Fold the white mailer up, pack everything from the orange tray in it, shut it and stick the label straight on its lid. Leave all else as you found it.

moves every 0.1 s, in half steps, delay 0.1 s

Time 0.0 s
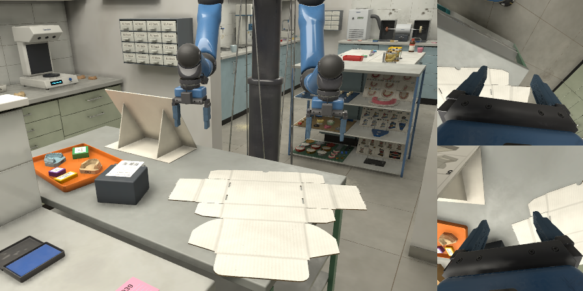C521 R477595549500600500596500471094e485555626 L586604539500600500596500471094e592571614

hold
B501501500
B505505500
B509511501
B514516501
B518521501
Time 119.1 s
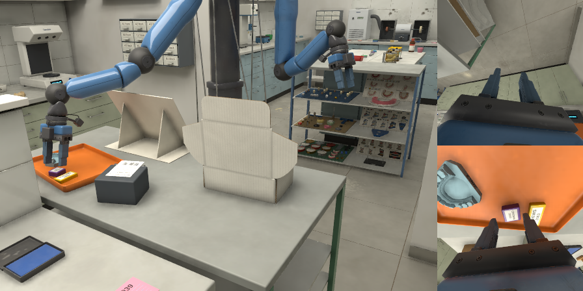C521 R361622538490596475593501464054e429546599 L626579616516593466590500544041e575572686

hold
hold
hold
hold
R504502501
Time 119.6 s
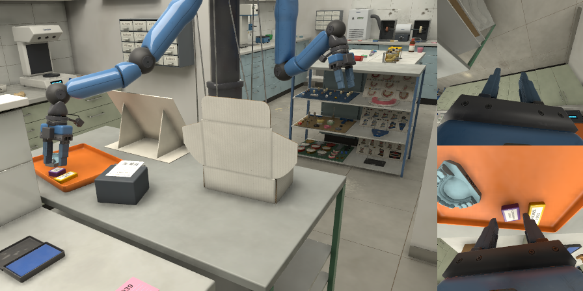C521 R361622538489596474593500464054e429546599 L626579616516593466590500544041e575572686

R508504501
R508506501
R504508499
R502510498
R500512500
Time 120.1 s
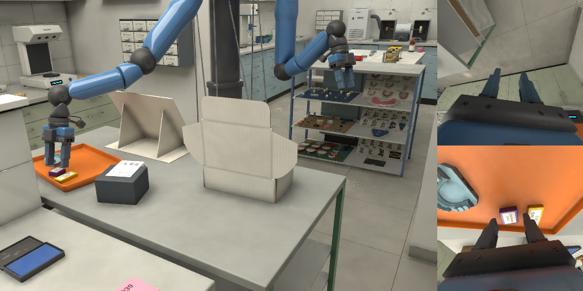C521 R363624537489596474593500464054e430547599 L626579616516593466590500544041e575572686

R500512502
R498510502
R500510502
R500510500
R498510500
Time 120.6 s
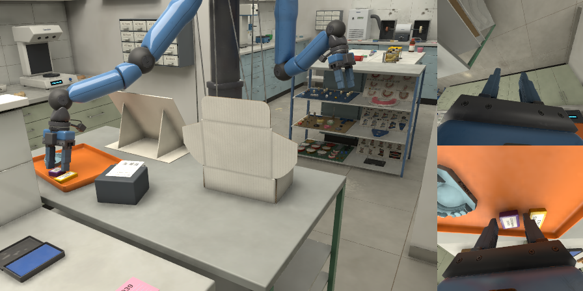C521 R363627538490596474593500464054e429546599 L626579616516593466590500544041e575572686

R498508500
R498508500
hold
hold
hold
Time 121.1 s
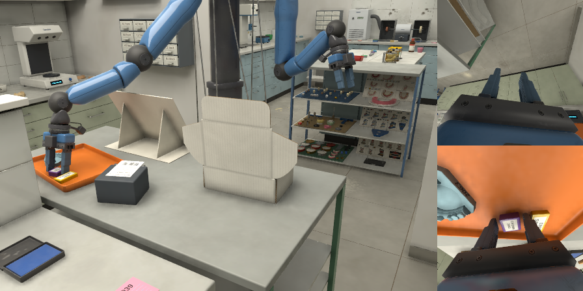C521 R362629537490596474593500464054e428544597 L626579616516593466590500544041e575572686

hold
R500500500
R500500500
R500498500
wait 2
R502500502500500500460
R502500502500500500460
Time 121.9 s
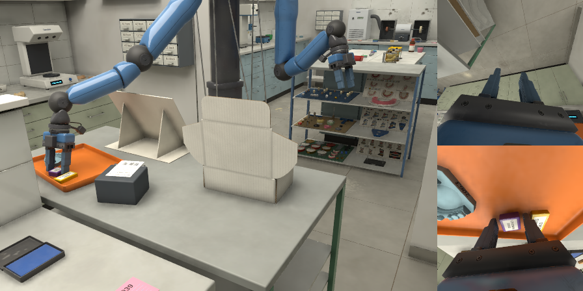C521 R362629537489596474593500464054e428544597 L626579616516593466590500544041e575572686

R500500500500500500460
hold
R500500500500500500460
R500500500500500500490
R500500500500500500490
R500500500500500500490
hold
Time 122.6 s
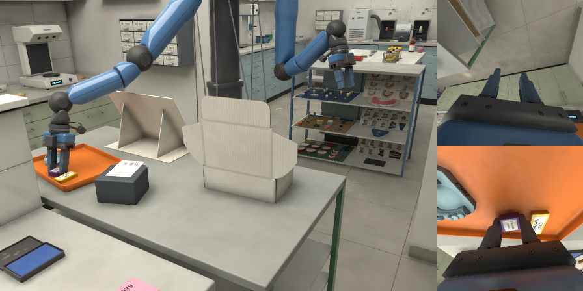C521 R362629538489596474593500464038e428544597 L626579616516593466590500544041e575572686

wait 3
R500468500502500498500
R500432498503500496500
R507402497505500495500
R517386495505500495500
R547392481503502496500
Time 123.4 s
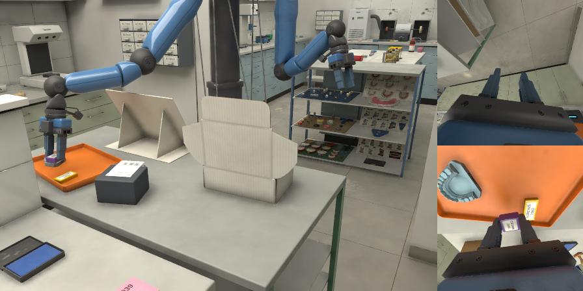C521 R363613537492597476593499463038e430547599 L626579616516593466590500544041e575572686

R576406469502502498500
R592420466502502500500
R600430467
R606440470500502500500
R611446475498502502500
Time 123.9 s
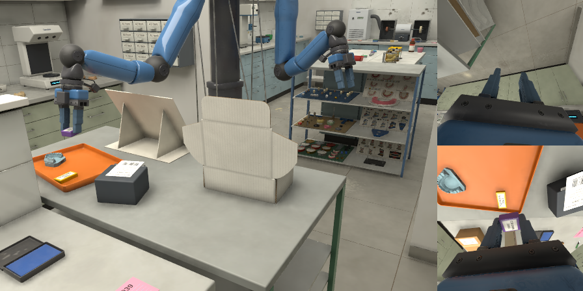C521 R385590529491597477592500462038e442554598 L626579616516593466590500544041e575572686

R621454489493502503500
R629462502491500505500
R631476518489498506500
R631492533487498506500
R631508533489500504500
